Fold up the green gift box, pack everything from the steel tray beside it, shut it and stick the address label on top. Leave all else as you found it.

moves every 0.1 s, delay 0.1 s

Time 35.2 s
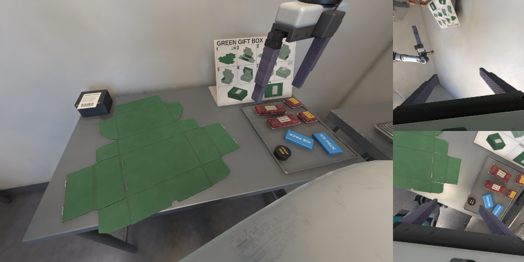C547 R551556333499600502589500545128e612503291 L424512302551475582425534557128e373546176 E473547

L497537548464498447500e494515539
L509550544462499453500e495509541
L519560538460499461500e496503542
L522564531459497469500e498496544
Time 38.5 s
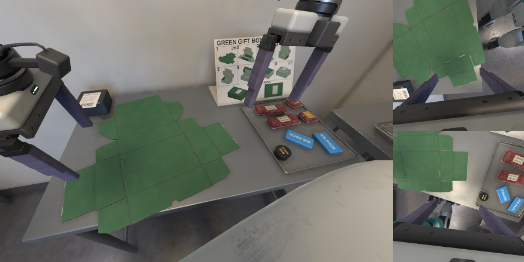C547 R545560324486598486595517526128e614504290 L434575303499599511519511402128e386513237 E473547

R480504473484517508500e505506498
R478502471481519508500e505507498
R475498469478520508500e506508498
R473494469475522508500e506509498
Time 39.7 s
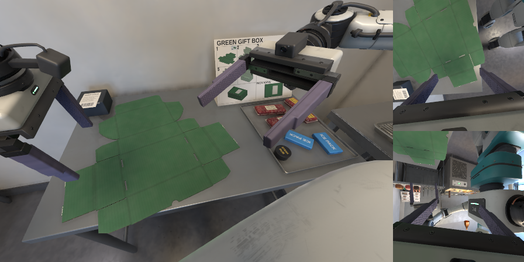C547 R511540293424526441556479420128e620515287 L434575302500599511519510402128e386513237 E473547

R480462522441519498500e505518499
R483465534437517498500e505519499
R486473546434514498500e504517500
R488483556432512498500e503519501
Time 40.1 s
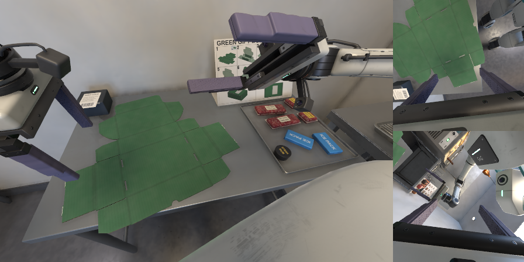C547 R502523308409476466534411470128e623524287 L434575303499599511519511402128e386513237 E473547

R490495566432512498500e502520501
R491508569435511498500e501521503
R491519565441510497500e501520504
R490524556448510496500e498518507
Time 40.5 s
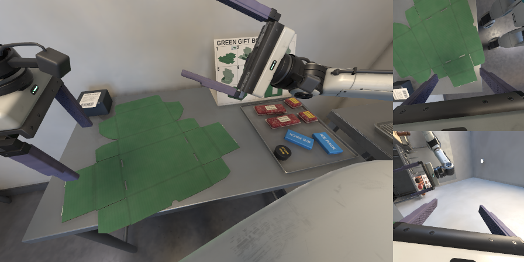C547 R497526337406468512533423555128e623534289 L434575303499599511519511402128e386513237 E473547

R490528546454509495500
R489530537458508495500
R489532529461507494500e493514513
R489533519462505493500e491507514 Le501498500
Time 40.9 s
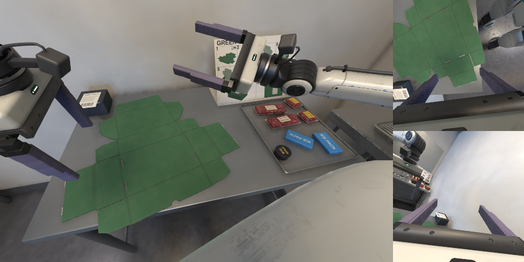C547 R492540353407492536537470588128e621542293 L434575303499599511519511402128e386513237 E473547

R489534511462505493500e490503516
R489537502461505491500e488503517
R492536494464505490500e489502515
R494534486466504488500e488500516
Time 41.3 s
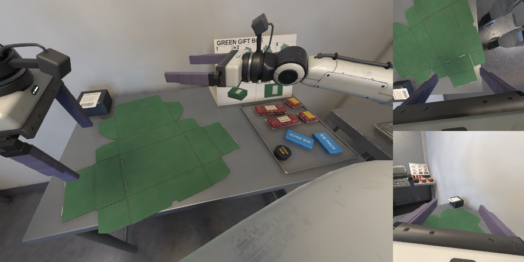C547 R488553355410521539542512590128e617543298 L434575302499599511519510402128e387513237 E473547

R497532481469504487500e485496517
R501530477471505485500e487492516
R506527475474506484500e487490515
R511524474476506483500e488490514
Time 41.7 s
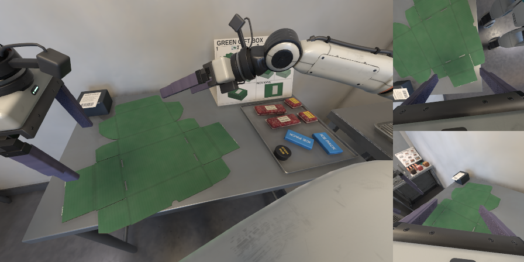C547 R488568345423558526556544570128e610540307 L434575302499599511519511402128e387513237 E473547

R516521473479506482500e487489512 Le500500500
R520517475482507481500e487487511
R523513476484507481500e487486510
R525510478486507481500e490484508
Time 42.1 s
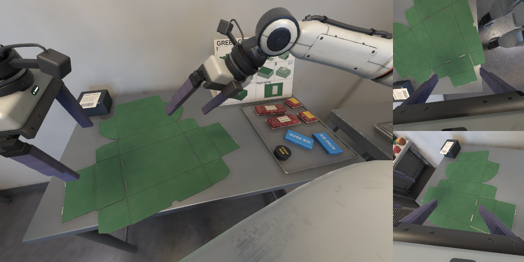C547 R495575335441580514573544552128e606536310 L434575303499599511519511402128e386513237 E473547

R528507481489508482500e490485506
R528503483491508482500e492484505
R528500485493507483500e490485505
R527498488495507484500e492487504
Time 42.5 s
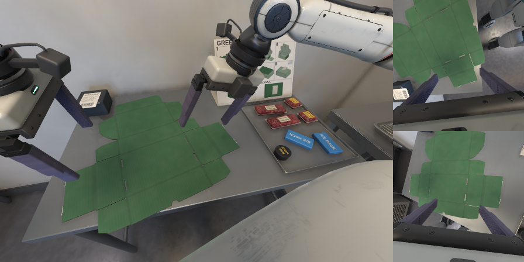C547 R509577326469595506590527534128e601528313 L434575303499599511519511402128e386513237 E473547

R526497489496506486500e493488502
R524496491497506487500e493489502
R521495493498505488500e494489502
R517495494498504490500e495489501
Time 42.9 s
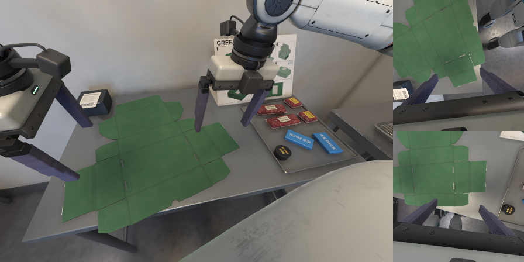C547 R519575321489599503596510525128e599523314 L434575303499599511519511402128e386513237 E473547

R514495496499504492500
R511496497499503494500
R508498498499502496500
R505499499500501498500
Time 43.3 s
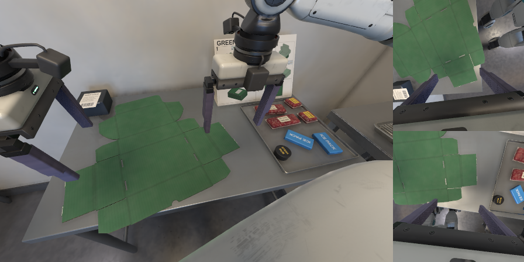C547 R524573320498600502598501520128e598521314 L434575302499599511519511402128e386513237 E473547

hold
hold
R497501501500500500462 L502501499500500500460
R487505503500498500500 L508507493500500500460
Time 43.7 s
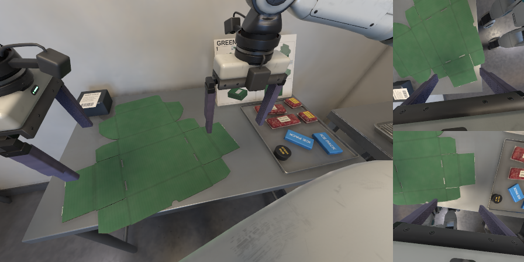C547 R525573320499600502598501520128e598521314 L434575302499599511519511402128e386513237 E473547

R476510506500496500500 L516514486500500500460
R463514509500495500500 L524521479
R453517510500494500500 L532526474500500500461
R448519510500493500500e451496518 L536528471
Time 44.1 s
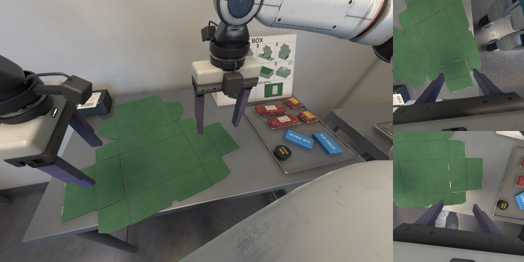C547 R509579324500600501596500527090e583519322 L445583294499599511519511403071e387515239 E473547

R446519511500492501500 L537531469
R446519512501492501500 L536536472
R448522512501493501500 L532541479e515512523
R453530512501494501500 L522545490499500499500e515518522
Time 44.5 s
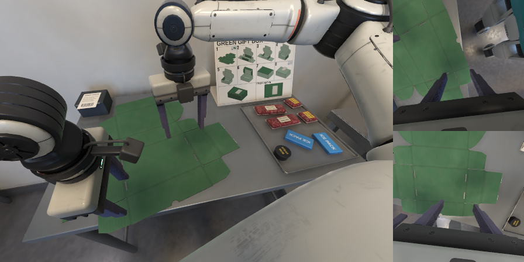C547 R489587328500600501593499537090e565520326 L459597283499599511519511403070e390517245 E473547

R459538512501495501500 L513545500e511523518
R470544513 L507537505
R482546513 L504526505
R490539511500499502500e490519501 L502514503
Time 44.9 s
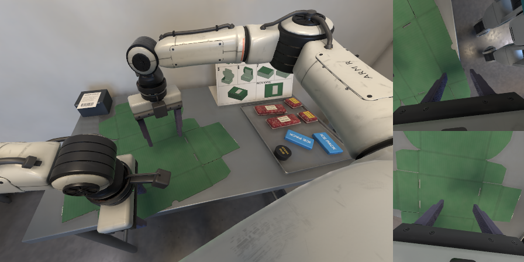C547 R473607334500600501591499542090e546530328 L464616283499599510519510402070e396527254 E473547

R494528508
R497514504501500501500 L500500500
R499504501
R500500500
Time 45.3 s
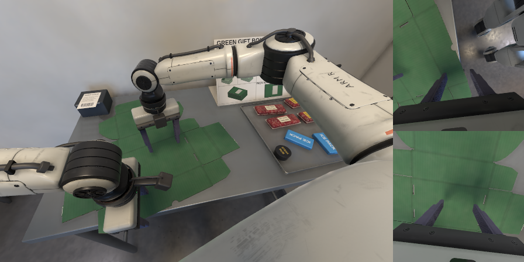C547 R471614336499600501591500543090e544534328 L464617283499599510519510402070e396528254 E473547

hold
R500502500
R500510499
R500518497
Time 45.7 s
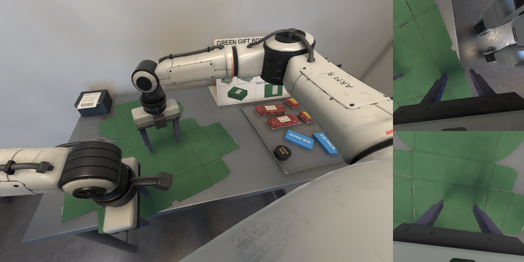C547 R471616336499600502591501542090e544535328 L464617283499599510519510402070e396528254 E473547

R500520496
R500518497
R500516498
R501512499
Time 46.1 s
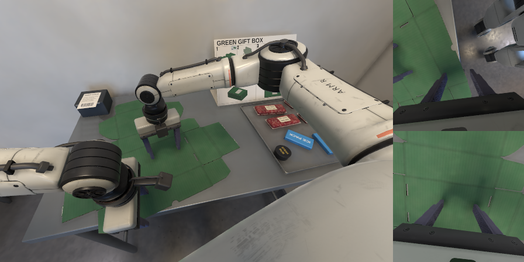C547 R471624335499600502591500542090e543539328 L464617283499599510519510402070e396528254 E473547

R506509497500503500500
R514509495500508500500 L499501501501500500500
R525509490499512500500e521498503 L499503502506500502500
R531509489499515499500 L500506502510500503500
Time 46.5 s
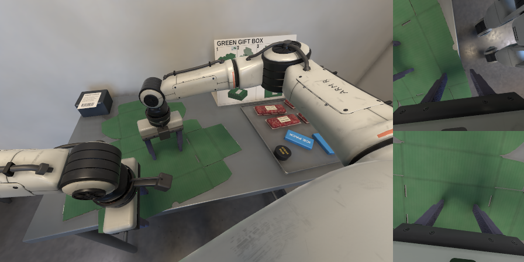C547 R475624333498600503594501534089e548538329 L464617284498599515519515403070e396528254 E473547

R529509489499514499500 L501510503507500501500
R523509492499511500500 L500514503
R514511496 L499516502
R506513499 L500516501
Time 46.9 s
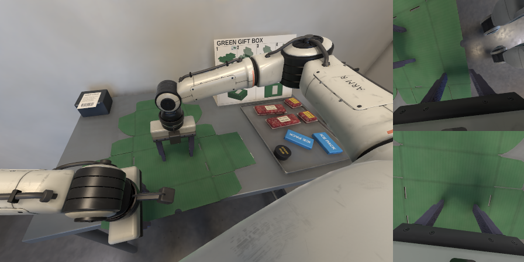C547 R483624330499600503598501520089e555537330 L464622284497598521519521404070e397530255 E473547

L500510501
hold
L500501501
hold
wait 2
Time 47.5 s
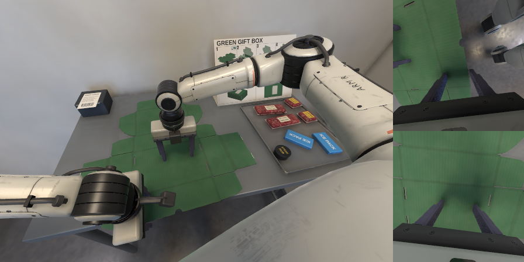C547 R483624330499600503598500520089e555537330 L464625284497598521519521404070e397533256 E473547

L500500502
hold
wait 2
R504514499 L502500503500497500500
L503500505500494500500
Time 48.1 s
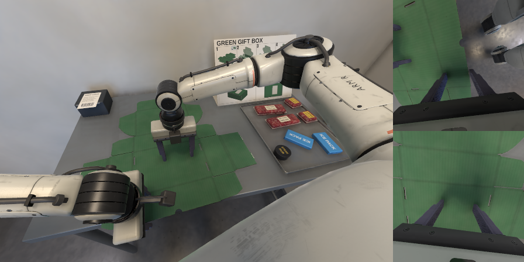C547 R483624330499600503598500520089e555537330 L464625285497598521519521404070e397533256 E473547

L502500506
L500499507
L499495506
L498489506501499500500
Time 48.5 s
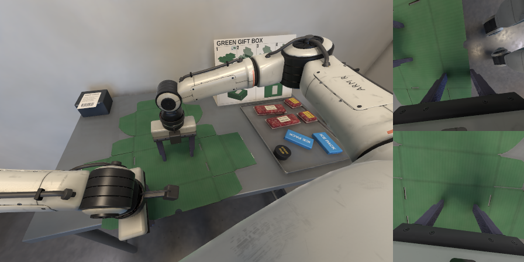C547 R483624330499600503598500520089e555537330 L465625286496598520524520405071e398533257 E473547

L497482507502499500500e497486496
L496477509503500499500e493483492
L494472514504500497500e487484486
L491469520505500495500e481487480
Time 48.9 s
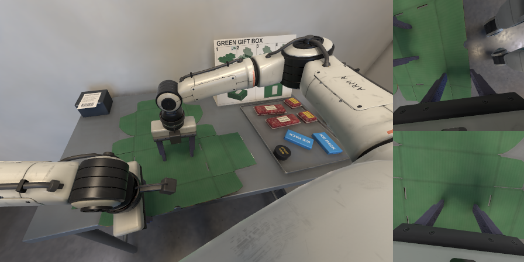C547 R483624330499600503598501519089e555537330 L464617288498598522525522406071e395527254 E473547

L485471531506499493500e479490476
L480477541507499493500e482495478
L479490547
L480502547
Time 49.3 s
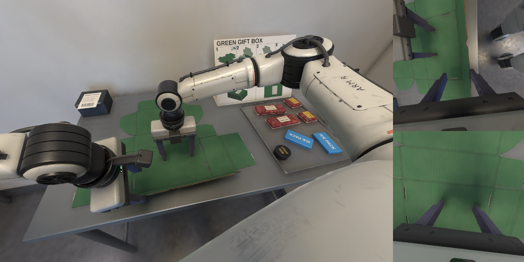C547 R483624331499600503598501519089e555537330 L458606301507595529528526408071e389526247 E473547

L484512542
L487520534
L491523524
L494521516
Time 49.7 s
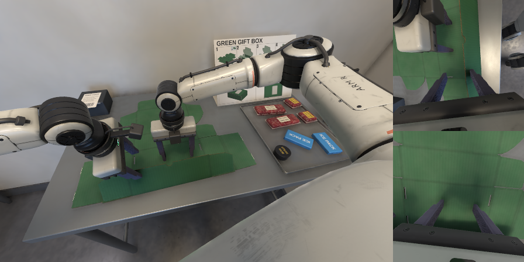C547 R483624330499600503598501519089e555537330 L453611316507595529528526408071e391531250 E473547

L495516510
hold
R504514498498500499500
hold
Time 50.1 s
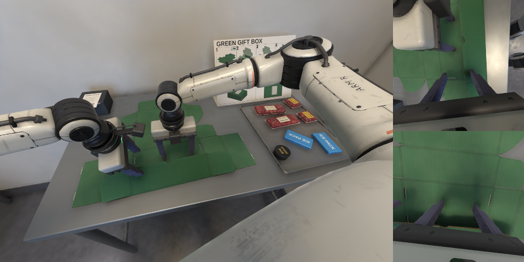C547 R483624331499600504598501519089e555537330 L452614319508596528528525407071e392532252 E473547

hold
hold
hold
hold
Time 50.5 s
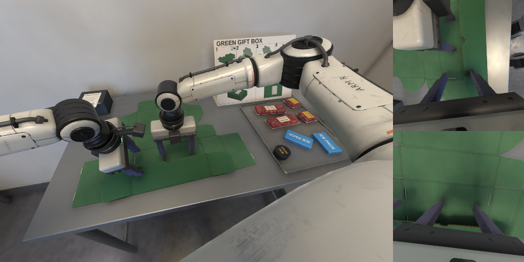C547 R483624331499600503598500519089e555537330 L452614319507596528528525407071e392532251 E473547

hold
hold
hold
hold
